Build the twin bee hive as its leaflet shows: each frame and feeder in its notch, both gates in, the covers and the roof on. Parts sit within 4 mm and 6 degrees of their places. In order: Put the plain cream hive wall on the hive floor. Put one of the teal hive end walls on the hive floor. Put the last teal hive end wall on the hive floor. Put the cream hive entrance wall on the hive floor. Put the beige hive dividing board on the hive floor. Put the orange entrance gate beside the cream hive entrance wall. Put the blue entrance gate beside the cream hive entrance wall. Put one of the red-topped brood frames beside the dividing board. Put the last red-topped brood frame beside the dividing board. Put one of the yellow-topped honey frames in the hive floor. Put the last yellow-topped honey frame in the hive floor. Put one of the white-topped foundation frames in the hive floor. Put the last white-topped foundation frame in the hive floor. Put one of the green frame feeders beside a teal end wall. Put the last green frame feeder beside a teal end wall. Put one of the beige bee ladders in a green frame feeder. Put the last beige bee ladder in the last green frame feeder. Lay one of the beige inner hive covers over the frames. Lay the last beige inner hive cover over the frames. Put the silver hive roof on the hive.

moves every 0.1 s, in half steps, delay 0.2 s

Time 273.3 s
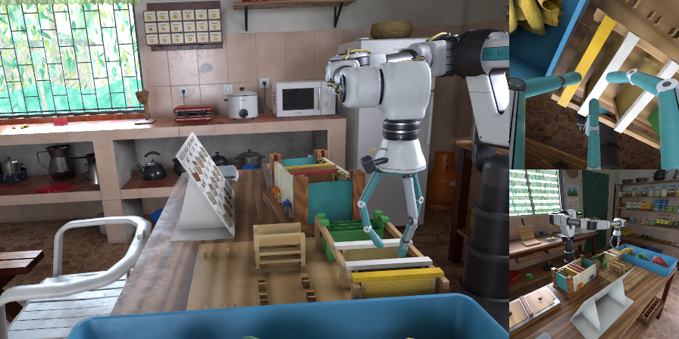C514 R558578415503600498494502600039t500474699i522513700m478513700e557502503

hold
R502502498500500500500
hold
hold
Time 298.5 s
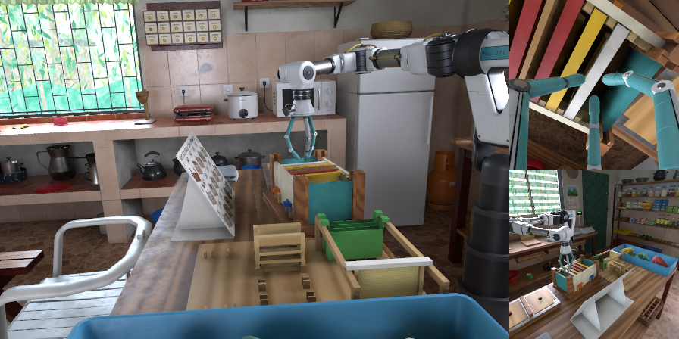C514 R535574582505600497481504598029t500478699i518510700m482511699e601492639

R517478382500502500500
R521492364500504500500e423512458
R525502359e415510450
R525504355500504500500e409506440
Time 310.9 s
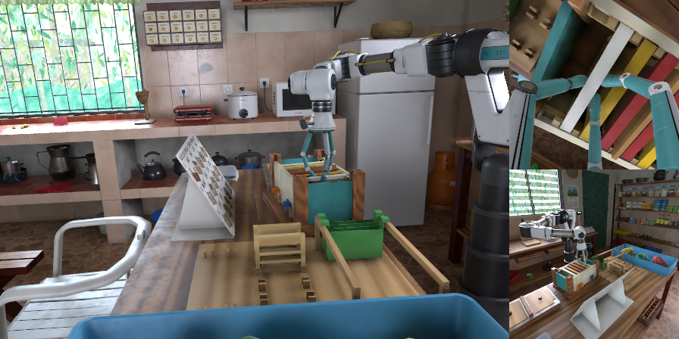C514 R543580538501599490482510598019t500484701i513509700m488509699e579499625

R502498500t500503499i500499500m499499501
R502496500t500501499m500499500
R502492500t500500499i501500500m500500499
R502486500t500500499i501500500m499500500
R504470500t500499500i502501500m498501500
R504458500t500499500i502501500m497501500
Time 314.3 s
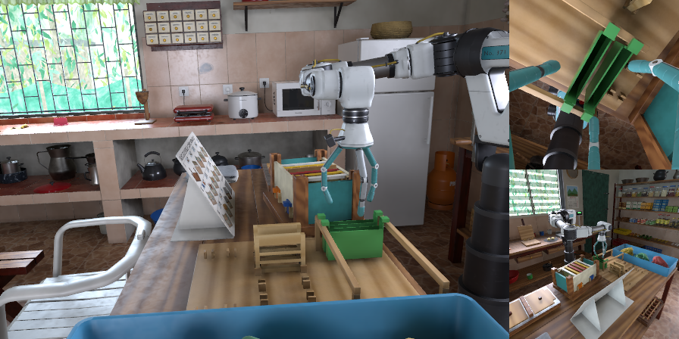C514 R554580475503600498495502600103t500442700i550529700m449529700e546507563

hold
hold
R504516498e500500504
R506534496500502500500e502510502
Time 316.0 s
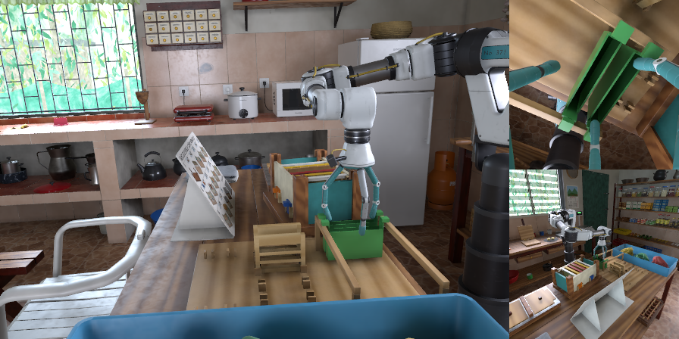C514 R554591474502600498496503600113t500442700i556533700m444534700e546511562

Ri518505497m481503497
Ri522505496m478504496
Ri526504495m475504495
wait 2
R502476500
R502454498
R502426498
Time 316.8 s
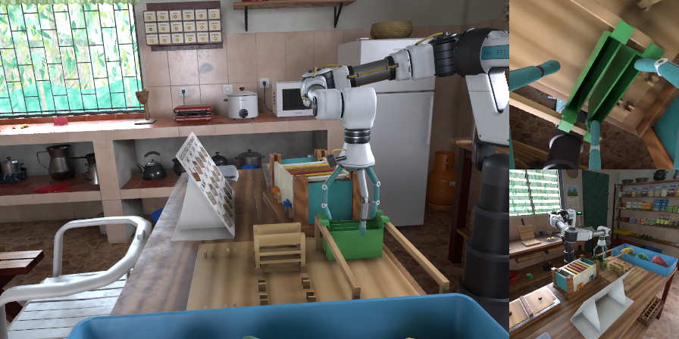C514 R554591474502600497496503600114t500442700i556535700m444534700e546511562

R504410496
R502398496
R502392498500502500500
R500382508500508500500
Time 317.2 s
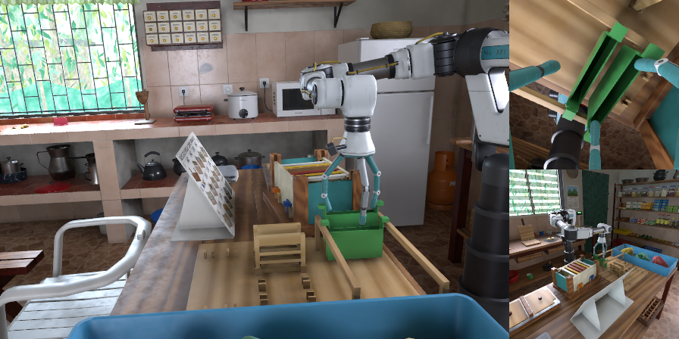C514 R554582474502600497496503600114t500442700i556535700m444534700e546507562

R500374522500516500500
R497372548500534500500
R492380572502550500500
R488404594502564500500
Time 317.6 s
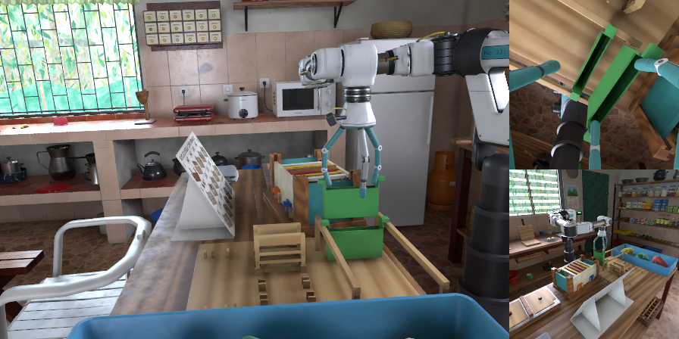C514 R554565475502600497499503600114t500442700i556535700m444534700e545499563

R484430606502572500500
R484456612502578500500
R484472612500580500500
R484482612502580500500e545490615
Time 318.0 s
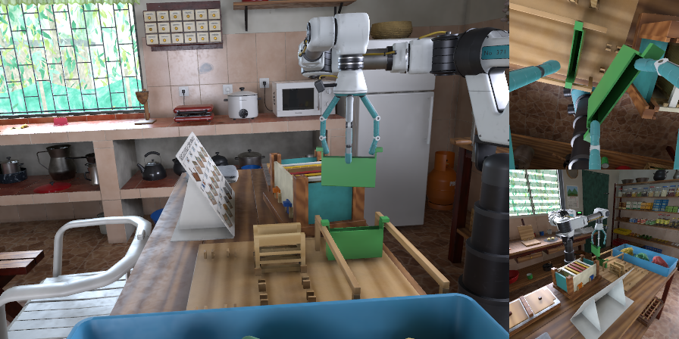C514 R552550486501600496524503597114t500442700i556535700m444534700e547492575

R482486612502578500500
R482488612502578498500
R482492610502578498500
R484492610502580500500
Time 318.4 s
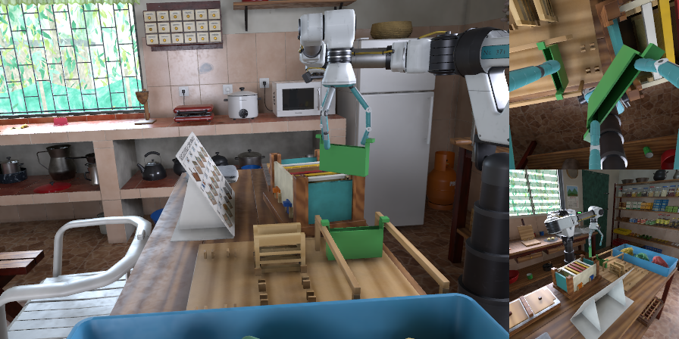C514 R548545506499600496567504574114t500442700i556535700m444534700e553491593

R484490612502580500500
R486488610502578500500
R486488610502578500500
R486488612502578500500
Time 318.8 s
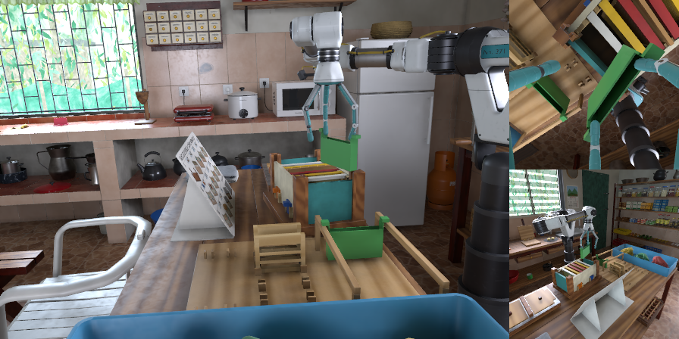C514 R545544524498600497592503540114t500442700i556535700m444534700e563490608

R486488612502578500500
R486486612502580500500
R486484610502580500500
R484484608502580500500
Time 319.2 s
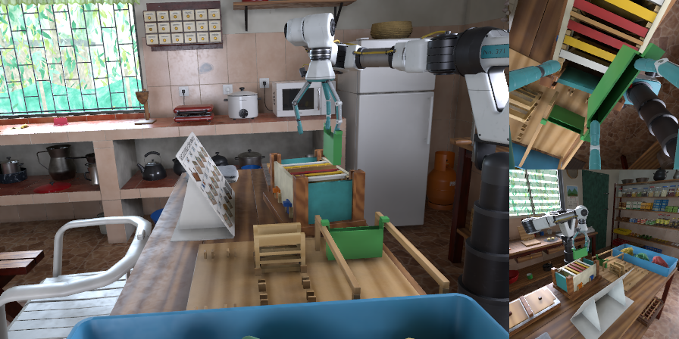C514 R542543542497600498600503498114t500442700i556535700m444534700e574490621

R484486608502578500500
R484488610502578500500
R486490610500578500500
R484490610500578502500
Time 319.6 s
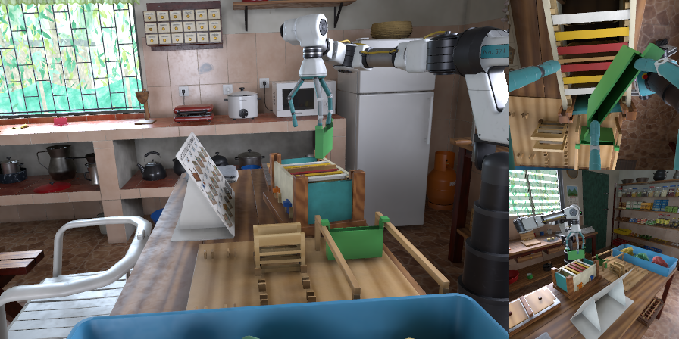C514 R539541559497600500590503456114t500442700i556535700m444534700e586490630

R484490608502578502500e565504535
R482494610502580502500e559506531
R484502608502578500500e553506525
R486524598500570500500e553506525
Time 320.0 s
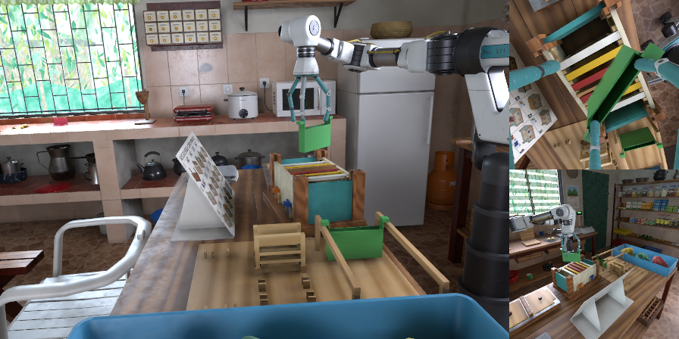C514 R536540576497600501563503422114t500442700i556535700m444534700e597490637

R490546582500560500500e550506521
R495560556502542500500
R497556534
R500538514
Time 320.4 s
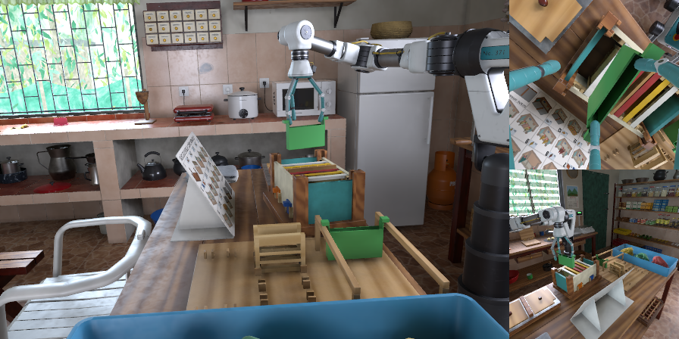C514 R534543592498600502528503404114t500442700i556535700m444534700e605491641

hold
R504506500
hold
R504498498498500502500
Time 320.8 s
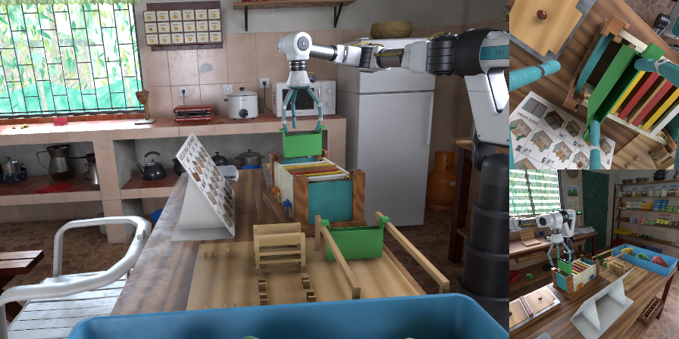C514 R533550597498600503518504402114t500442700i556535700m444534700e607491642

hold
hold
hold
R502496498
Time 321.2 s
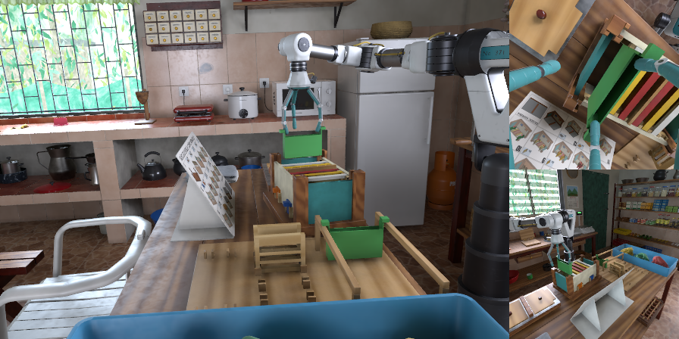C514 R533551597498600503518503402114t500442700i556535700m444534700e608491642

hold
R500508500
R496528506498500500500
R496554508
R498578508
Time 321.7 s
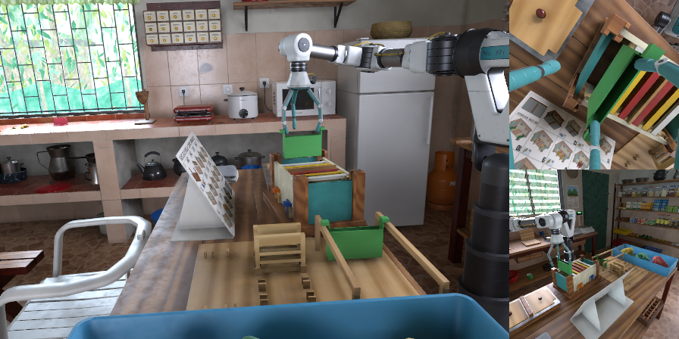C514 R533552597498600503518503402114t500442700i556535700m444534700e608491642

R502594504500500498500
R502596500500500496500
R502588498502500492500
R500574498502500488500
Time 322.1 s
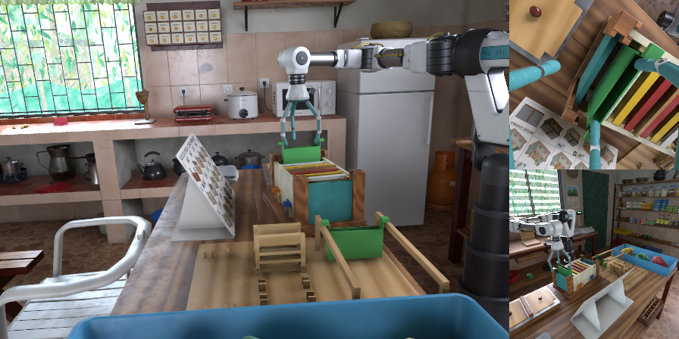C514 R532562598498600502518502402114t500442700i556535700m444534700e609491642

R500550498
R502528498500500494500
R502510498
hold
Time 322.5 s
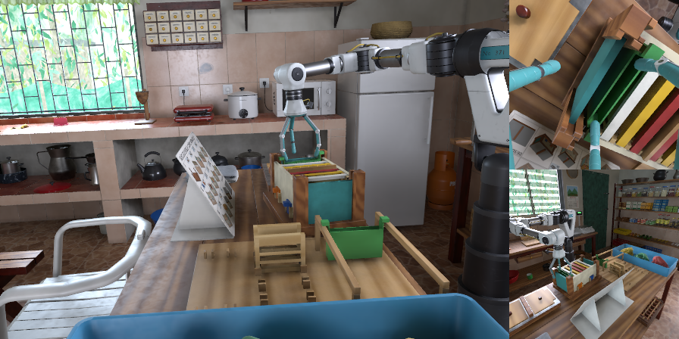C514 R532576598504600503518502402114t500442700i556535700m444534700e605492641

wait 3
R502498500
R502500500
R502502500
R504504500
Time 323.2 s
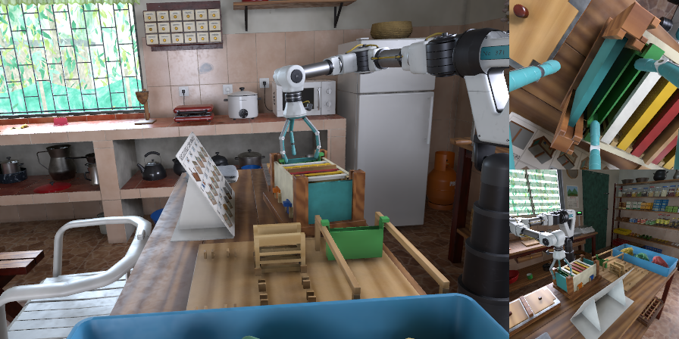C514 R532577598504600503518502402114t500442700i556535700m444534700e604492640

R504506500
R502506500
R498506498
R496504496
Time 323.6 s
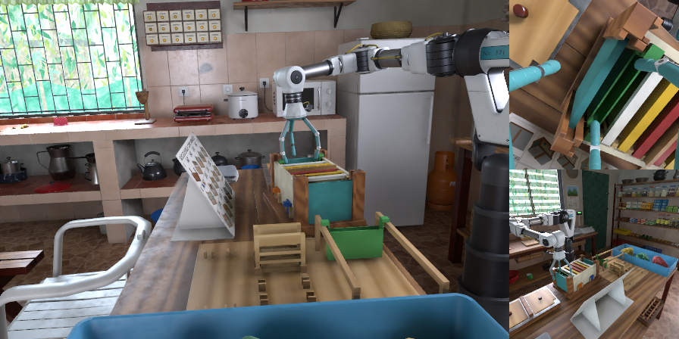C514 R532578598505600503518502402114t500442700i556535700m444534700e604492640

R498504496500500502500
R502506498500500506500
R504506500500500508500
R504508500498500510500
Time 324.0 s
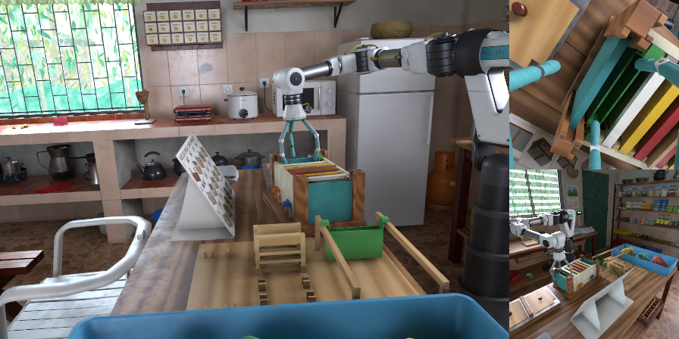C514 R531579598504600503518502402114t500442700i556535700m444534699e604492640

R506508500498500508500
R506508500498502506500
R506504500500502504500
hold
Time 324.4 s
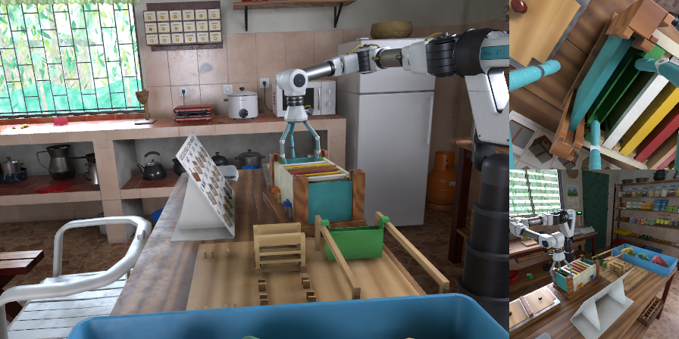C514 R531581598500600502518502402114t500442700i557535699m444534699e606492641

R504498498500500502500
R504498498
hold
hold
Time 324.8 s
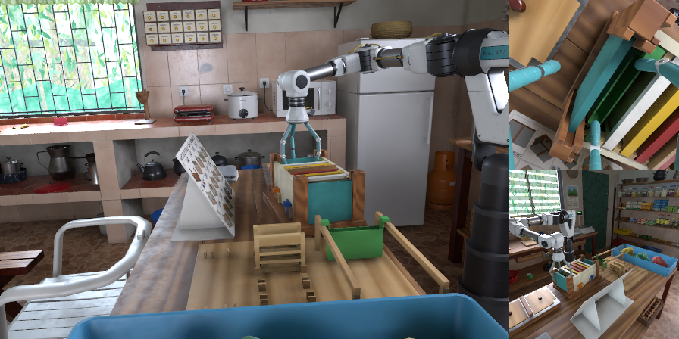C514 R531582598498600502518502402114t500442700i556535699m444535699e607492642

Rt500501499i498496500m502497500
R502494500i496495500m504496500
R502490500t500501500m504496500
R502484498i495497500m505497500
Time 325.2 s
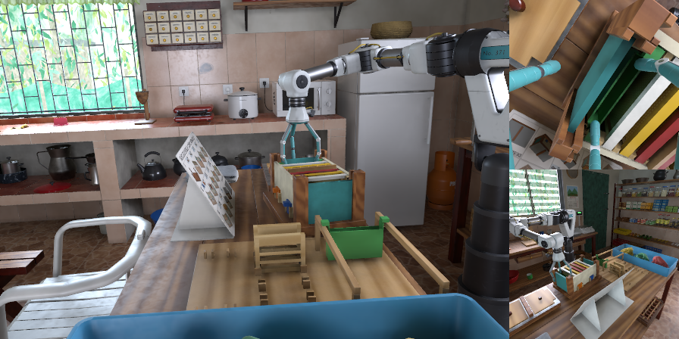C514 R531582598498600502518502402113t500442700i556535699m444534699e608492642

R504470498t500501500i499499500m501499500
R504458496t500507499i492495500m508495500
R504462498t500500499i498499500m502498500
R504474498t500498500i499500500
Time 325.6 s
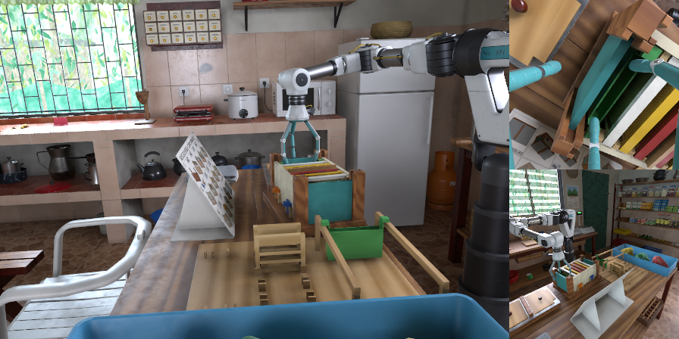C514 R531579598498600502518502402103t500444699i551529699m449530699e608491642

Rm498501500
hold
hold
hold
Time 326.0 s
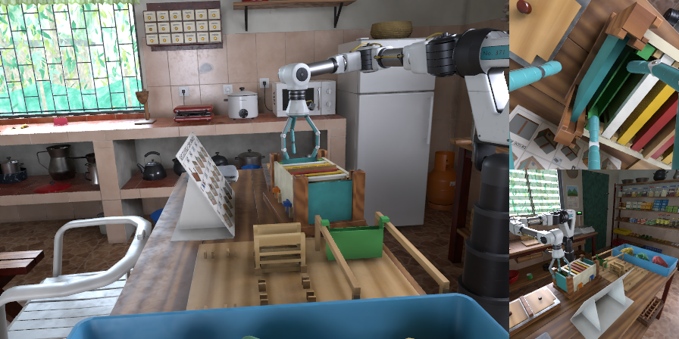C514 R532575598498600502518502402099t500444699i549528699m451528699e609491642

R502476494500498500500t500498500i502501500m498501500e500506502
R502452488500494500500e500506500
R509430466500478500500
R515424440500460500500
R520442412502442500500
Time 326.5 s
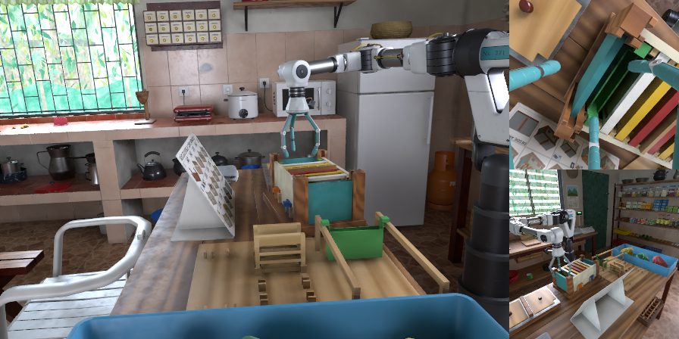C514 R532572597498600502520502402103t500442699i550529699m450529699e609492642

R520464394502432500500
R521486384502426500500
R521496382500424500500
R523500380500424500500
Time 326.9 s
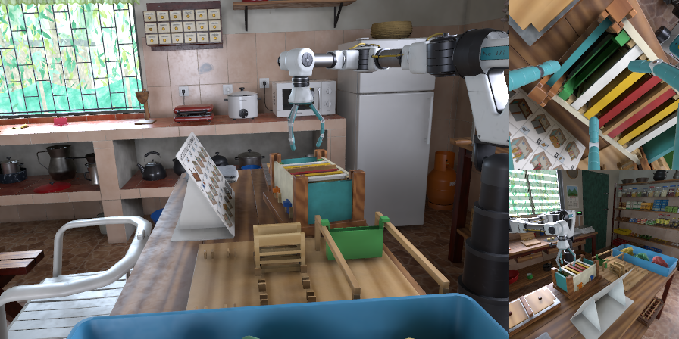C514 R534563585497600501548503412103t500442699i550529699m450529699e604492640

R523500380500424500500
R523500380500424500500
R523498380500424498500e425502456
R523498382498424498500
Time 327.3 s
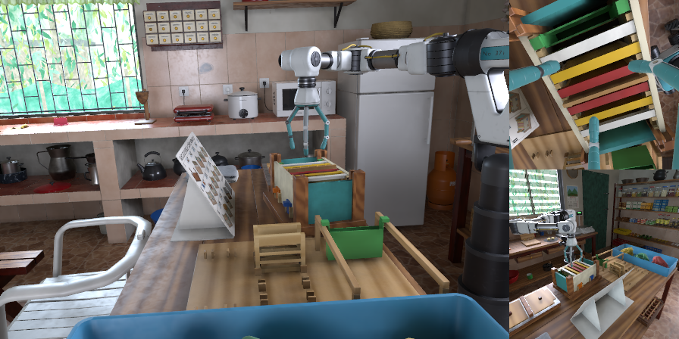C514 R537563566496600501579503439103t500442699i550529699m450529699e594493635

R523498382498424500500
R525500383498424500500
R525500383500424500500
R523502380500424500500
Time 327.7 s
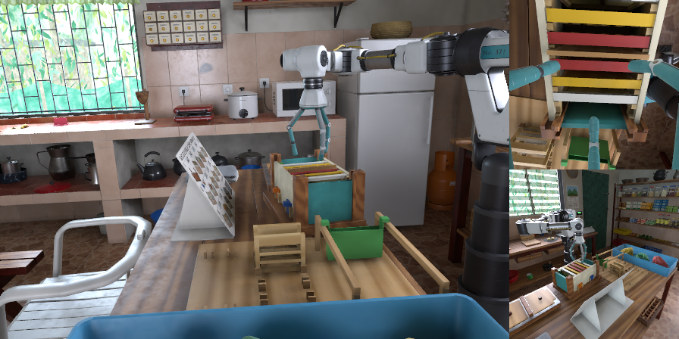C514 R540564548497600499597502476103t500442699i550529699m450529699e581494627

R523502378500424500500e424504418
R523502380500424500500e430504420
R523502382498424500500e434498415
R525500383498424500500e438500411
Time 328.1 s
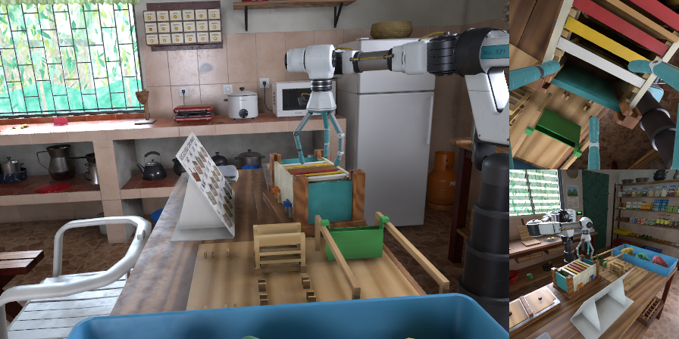C514 R543564529498600498598502518103t500442699i550529699m450529699e568495615

R525500383498424500500e442506407
R527498379498424502500e444504397
R527498377500424502500
R527500379500424502500
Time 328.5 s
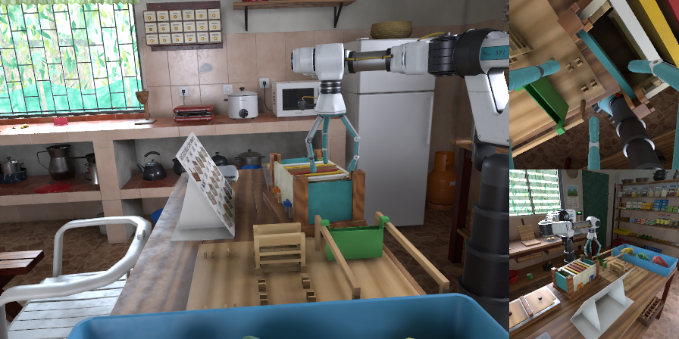C514 R546565511499600497583502556103t500442699i550529699m450529699e557495600

R527500381500424500500
R527502381498424500500
R527506381498424500500
R527516381498424500500
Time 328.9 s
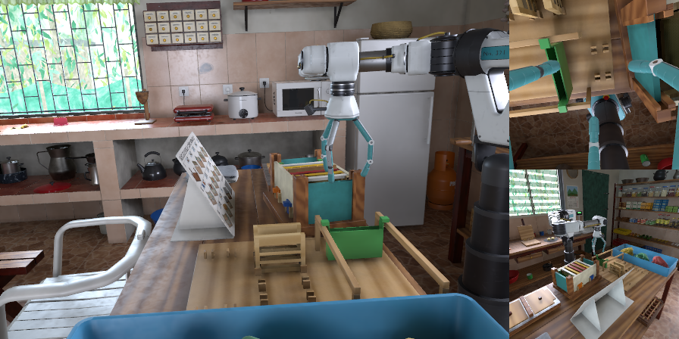C514 R550565492500600498553502585103t500442699i550529699m450529699e549495581

R525530383498426500500
R520556398498436500500
R514578420498448500500
R509582450498466502500
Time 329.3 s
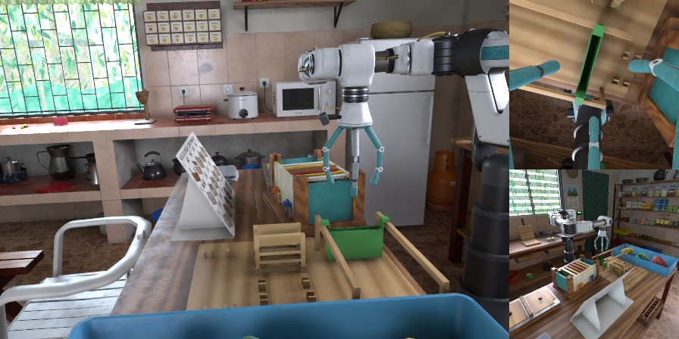C514 R553568473502600498514502599103t500442699i550529699m450529699e545497563

R507572474
R506546490
hold
R504506498500498500500
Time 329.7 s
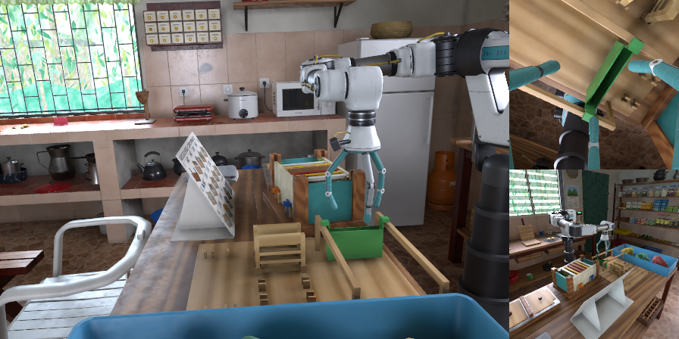C514 R554581465502600498496503600103t500442699i550529699m450529699e545503553

hold
hold
hold
R504516498500502500500
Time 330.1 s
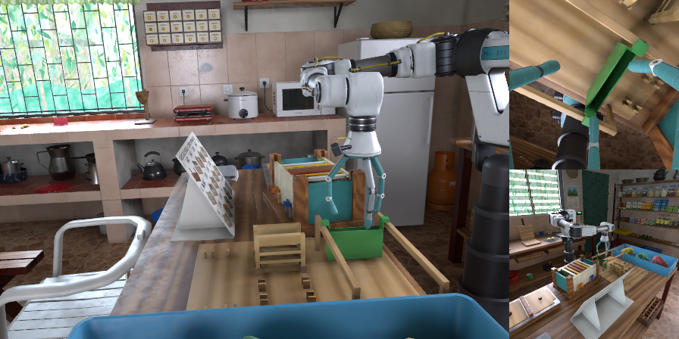C514 R554582465502600497494503600103t500442699i550529699m450529699e545505552

R506534496
R506548494
R504548494
R502534496
hold
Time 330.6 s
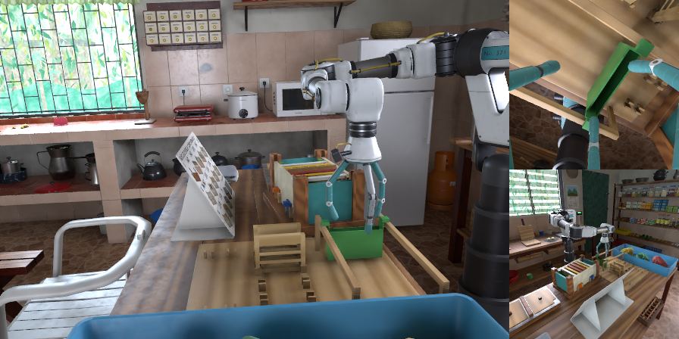C514 R555587464502600497495503600103t500442699i550529699m450529699e545507552

hold
hold
hold
Ri510506500m490506500
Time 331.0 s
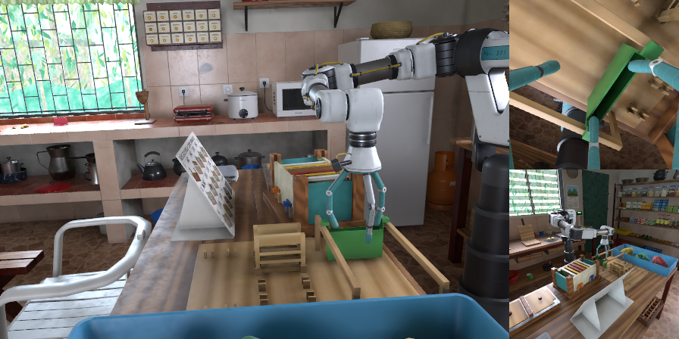C514 R555591464502600497495503600103t500442699i550529699m450529699e545509551

R504498500
Ri507504500e500496502
Ri508503499m492504499
Ri511503499m487505499
Ri515504498m483505498
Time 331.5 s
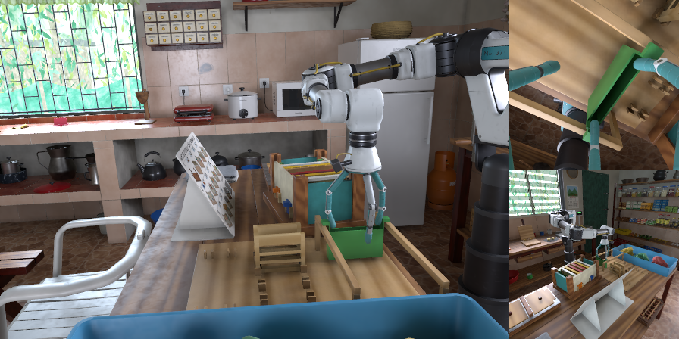C514 R555591464502600497495503600112t500442699i556534700m445533700e545509551

Ri519504498m480504498
Ri523503497m477503497
Ri526503495m474502495
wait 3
R502476498
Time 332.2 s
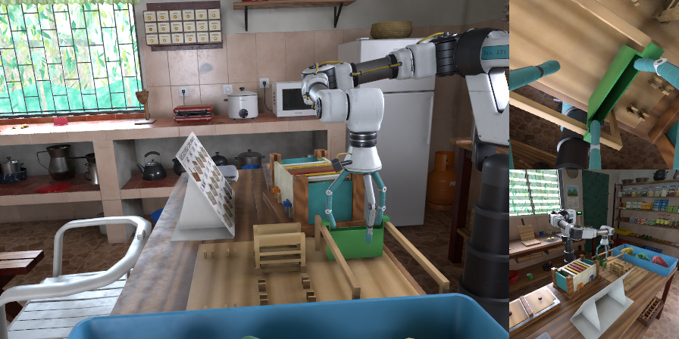C514 R555591464502600497495503600113t500442699i556534700m444535700e545509551

R502452498
R500426498
R502410498
R500398500
R500390504
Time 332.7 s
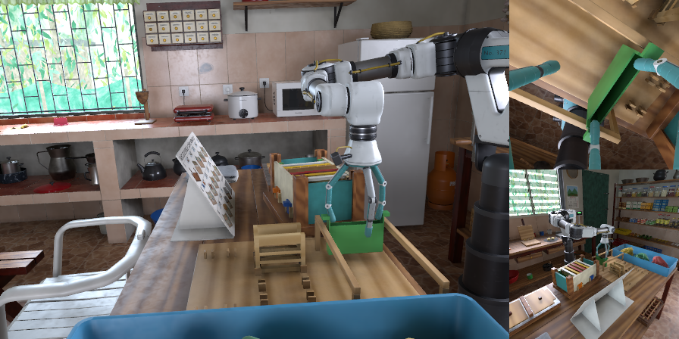C514 R555586464502600497495503600113t500442699i556534700m444534700e545506552

R499382524500498500500
R499378548500496500500
R492388582500494500500
R488406610502492500500
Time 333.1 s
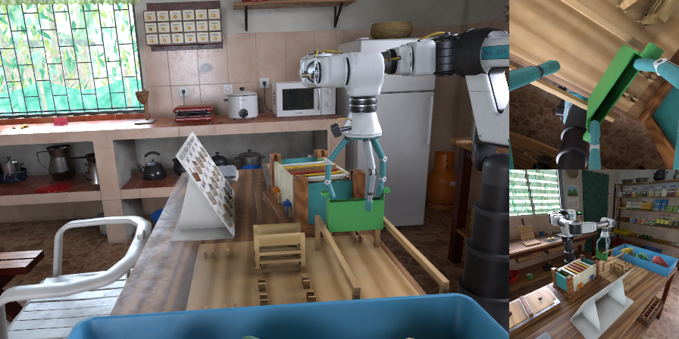C514 R554570465502600497495503600113t500442699i556534700m444534700e544498553

R485420628502492500500e521460629
R487426634502492500500
R487428638502492500500
R487432638502490500500
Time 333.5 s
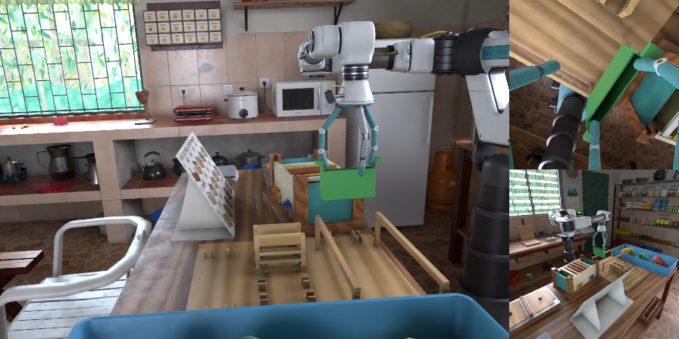C514 R552554480502600497491503600113t500442699i556534700m444534700e546491568

R485438642502490498500
R485452640502490498500
R487492624502492498500
R490532600502494500500
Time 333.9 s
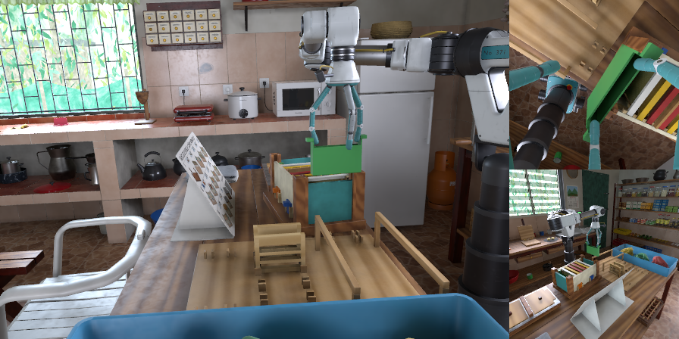C514 R550543501502600497486504599113t500442699i556534700m444534700e552487589

R495558564
R497560534504498500500
R502540512
hold
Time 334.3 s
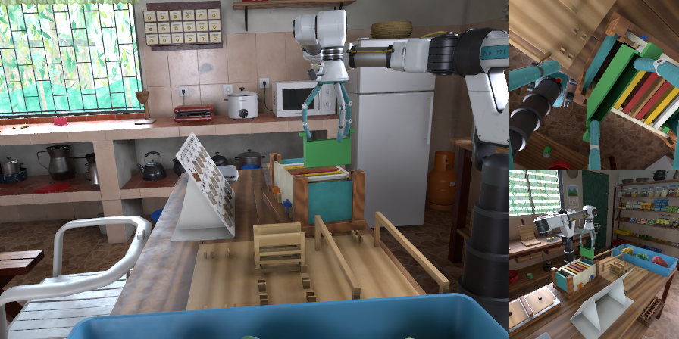C514 R547545519503600497483504598113t500442699i556534700m444534700e561489605

hold
hold
hold
R500520496
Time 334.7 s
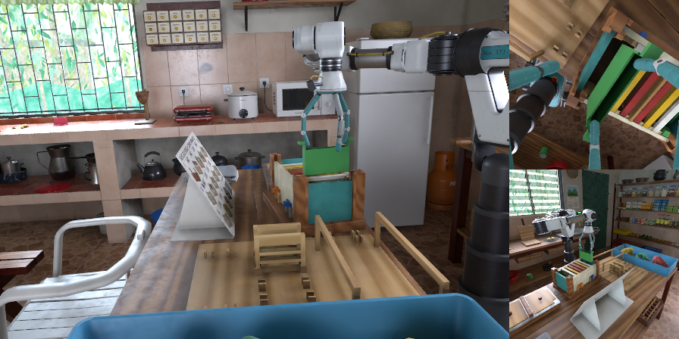C514 R547551521503600498482502598113t500442699i556534700m444534700e562491606

R498546492500500502500
R498576492e504522504
R500594492e506524510
R504598496500500504500e508528510
